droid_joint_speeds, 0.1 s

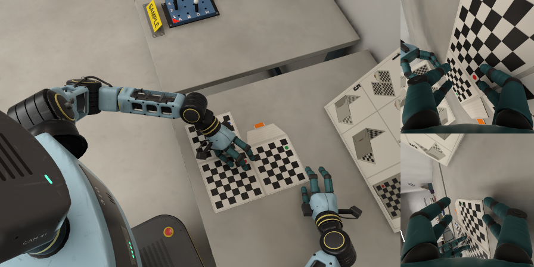R joints 33 22 -36 68 85 -48 117, 603 -57 49, 39 77 -50, -23 -45 -86, 57, tips 19 -37 131, 19 37 131, -19 37 131, -19 -37 131. L joints 9 42 -33 109 64 -51 -35, 454 96 35, 33 -65 -68, -31 61 -73, 50, tips 19 30 130, 19 -37 131, -19 -37 131, -19 29 130. Torso joints 767. Base. Camera 236 -164 938, 15 40 -91, 89 -44 -4

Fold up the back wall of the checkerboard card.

[0.03, -0.05, 0.00, -0.10, 0.02, 0.00, -0.06, 0.48, 0.000, 0.000, 0.000, 0.000, 0.000, 0.000, 0.000, 0.000, 0.000, 0.000, 0.000, 0.000, 0.00, 0.00, 0.00, 0.00, 0.01, 0.00, 0.00, 0.35, 0.000, 0.014, 0.000, 0.000, 0.000, 0.000, 0.000, 0.000, 0.000, 0.000, 0.014, 0.000, 0.000, 0.000, 0.000, 0.00]
